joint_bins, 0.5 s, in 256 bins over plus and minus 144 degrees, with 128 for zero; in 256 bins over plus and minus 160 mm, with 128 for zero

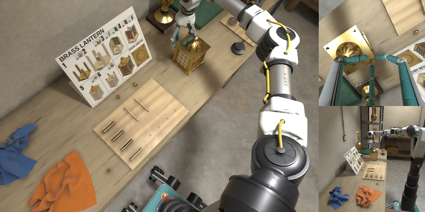R joints 63 73 -67 59 -96 83 143, 504 -627 945, 0 0 -100, 93 37 0, 31, tips 0 -22 199, 19 11 199, -19 11 199. Torso joints 450. Base. Camera 231 21 1808, 16 -34 -93, -80 -60 9

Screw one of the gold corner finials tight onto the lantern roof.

128 128 128 128 128 128 86 43 128 129 128 129 129 128 128 127 128 128 128 128 128
